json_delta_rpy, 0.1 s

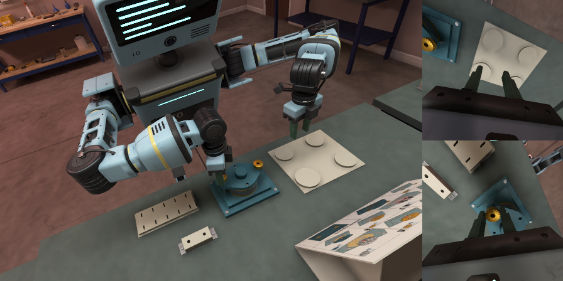R 442 9 114, 0 0 -100, -91 41 0, 31. L 432 303 153, 0 0 -100, -16 99 0, 44. Base. Camera 883 -104 676, -72 18 -67, 37 91 -16

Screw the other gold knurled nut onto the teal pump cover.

{"right": {"position": {"x": 0.6, "y": 0.6, "z": -1.6}, "grip": 0.00}}
